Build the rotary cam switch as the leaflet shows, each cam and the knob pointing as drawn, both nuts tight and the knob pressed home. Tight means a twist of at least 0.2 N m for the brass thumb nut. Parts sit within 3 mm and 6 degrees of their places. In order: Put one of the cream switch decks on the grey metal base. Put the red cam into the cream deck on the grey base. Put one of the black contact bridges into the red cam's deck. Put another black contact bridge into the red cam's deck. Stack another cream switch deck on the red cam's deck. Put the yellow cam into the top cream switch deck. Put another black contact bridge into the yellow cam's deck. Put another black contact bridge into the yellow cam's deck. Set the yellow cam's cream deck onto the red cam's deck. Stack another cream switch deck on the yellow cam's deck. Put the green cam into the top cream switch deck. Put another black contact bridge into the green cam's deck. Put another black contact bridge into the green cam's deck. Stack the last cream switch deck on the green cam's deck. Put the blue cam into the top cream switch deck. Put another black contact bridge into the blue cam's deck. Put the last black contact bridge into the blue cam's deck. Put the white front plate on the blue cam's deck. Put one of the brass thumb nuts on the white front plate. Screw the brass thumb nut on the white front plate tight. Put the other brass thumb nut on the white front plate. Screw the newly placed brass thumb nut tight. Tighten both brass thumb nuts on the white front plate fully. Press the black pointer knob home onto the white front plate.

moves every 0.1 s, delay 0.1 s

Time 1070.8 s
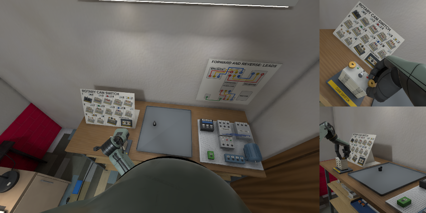C552 R432709340499600500500500600022t519536648i531576650m508577650r487548580e495664247

Rt500504500i500499500
Rt500504500r500501500
Rt500501500i499498500m500499500
Rt501507497i499493498m500494498r500501498
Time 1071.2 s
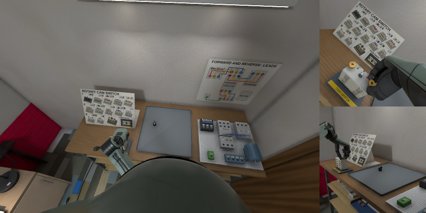C552 R432709340499600500500500600019t519539649i531576650m508579650r487548580e495664247

Rt501513496i498489497m500491497r500500496
Rt502515495i499489496
Rt502517495i498489497m499492497r500500496
Rr500500497
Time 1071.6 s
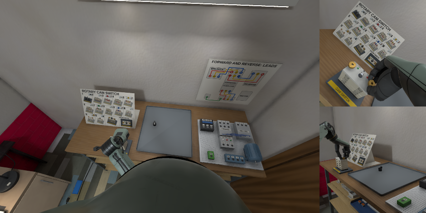C552 R432709340499600500500500600016t520540648i531573650m508576649r487549576e495664247

Rr500500497
Rr500501497
hold
R500500500499503500500r500501497
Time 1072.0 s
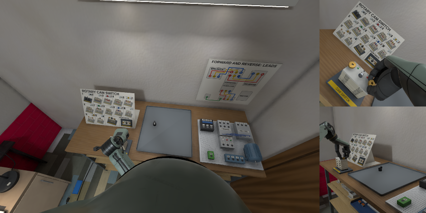C552 R432709340499600500500500600015t519540648i531573650m507575649r487549572e495664247

R500500500500505500500
R500500500500506500500r500501497
R501500500500507500500t502516495i499490497m500493498
R501500501500508500500r500501498
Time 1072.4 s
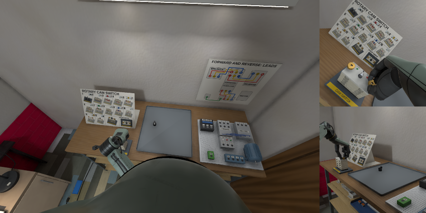C552 R432709340499600500509500600011t519542648i531571650m507574649r487551569e494664248

R501500500500508500500r500501499
R500500500500507500500t503517494
R501500500500506500500t503514496i498492497m500494498
Rt504515495
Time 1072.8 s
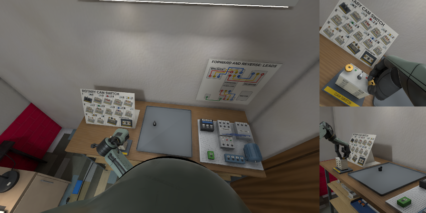C552 R432709340498600500518500598011t517542648i531570650m507574649r487552568e492664249

Rt505516495i498491497m500493497
Rt505518494m500492497
Rt505517495m500493497
R501500500499501500500t505516495
R501500500499503500500
R501500500500505500500t505514495i497492497
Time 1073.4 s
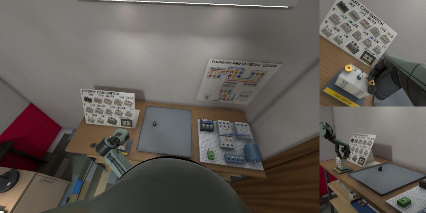C552 R432709340498600500520500598011t518542648i532570650m508574649r487552568e492664250

R501500500500506500500m500494498
R501500500500507500500t506514496
R501500500500507499500
R501500500500506499500t507516495i498492497m500493497
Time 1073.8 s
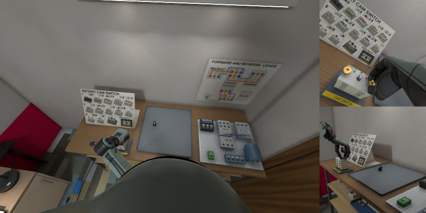C552 R432709340498600500528500596011t517542648i531570650m508574649r487552568e490664251

R501500500500504500500
hold
Rt509515495
hold
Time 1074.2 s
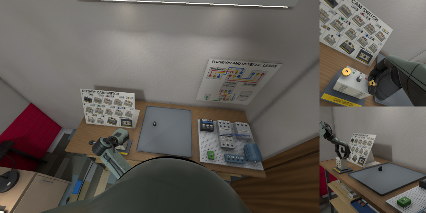C552 R432709340499600501533500594011t516542648i531570649m508575649r487552567e489664252

Rt510516495m499492497
R501500500500503500500i498492497
R501500500500506500500t511517495m499491497
R501500500499507500500
R501500500499507500500t511517494m500491496
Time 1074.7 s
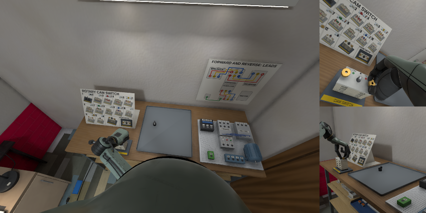C552 R432709340498600501537500593011t516542648i531569649m508575650r487552568e488664253

R502500500500507500500
R502500499500506500500t501517495i498492498m500489496
R502499499500504499500t499518494i498492497m499488496
Rt499520493i498491497m499487495
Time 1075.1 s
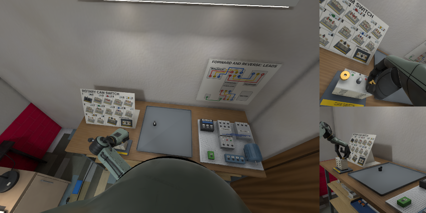C552 R432709340498600501545500589010t525543648i531568649m508575649r487552567e486663254

R503500499t499519493i498492497m499488495
Rt499516495i498494498m500489496
R503500499500501500500t499514495i499495498m500490496
R503500499500503500500t498513495i499496498
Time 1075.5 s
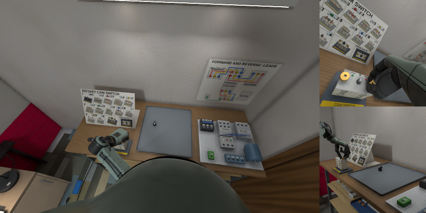C552 R432709340499600501546500589010t523542648i530568649m508575650r487552568e486663255

R503500498500505500500t498512496m500491497
R503500499499507500500i499496499
R503500499499507500500t498514495m500489496
R503500498500507500500t498516495i499495499
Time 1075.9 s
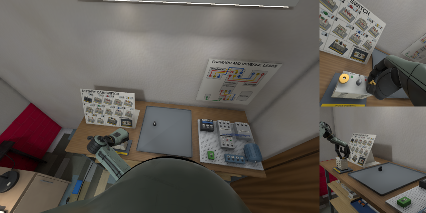C552 R432709340499600500553500585011t522542648i531567649m508576650r487552567e484663255

R503500498500506500500t499515495i499496498
Rt499514496i499497499m499490496
Rt499513496i499498499
hold
Rt499512496i499498499
Rt499509497i499499499m500492497
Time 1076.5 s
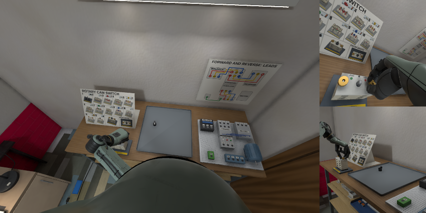C552 R432709340498600501558500582013t521541648i531568649m508578650r487552567e483662257

Rt500503499i500499500m500497499
Rt500499500i500501500m500501500
hold
Rt500499500i500501500m500501500
Ri500501500
Rt500497500i500504500m500503500
Rt499493500i500511500m500506499r500499503
Rt499493500i499514500m500506499r500499506
Rt499494500i499512500m500502499r500499506
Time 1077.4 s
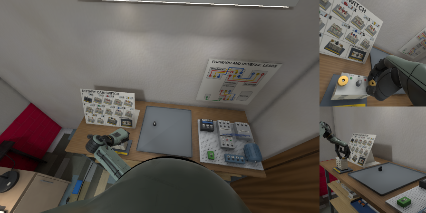C552 R432709340499600501558500582021t521537648i532574649m508581650r487551568e483662257

R500500500500501500500i499504500m500499500r500499507
Rt499499500i500499500m500497500r500499506
Rm500497500r500498505
hold
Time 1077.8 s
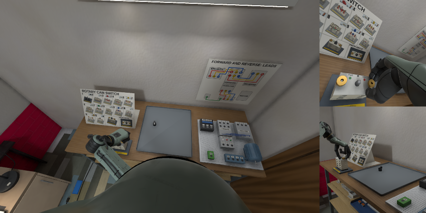C552 R432709340499600501559500581032t520532648i531582649m508582650r487549578e482662257

hold
R501495500t500502500i500501501
R500490500t500504499i499500500m500499499r500500499
R499487500500499500500t500503500m500499500
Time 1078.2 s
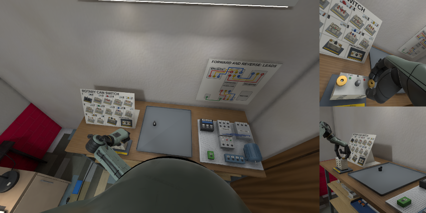C552 R432708340499600501559500581030t519532648i531582649m508581649r487548579e482662257

R498485501500498500500t500499500i500499500m499500500r500501500
R495489501500494500500t500496501m500501501r500500501
R492494501500488500500i501500501
R490498501500485500500
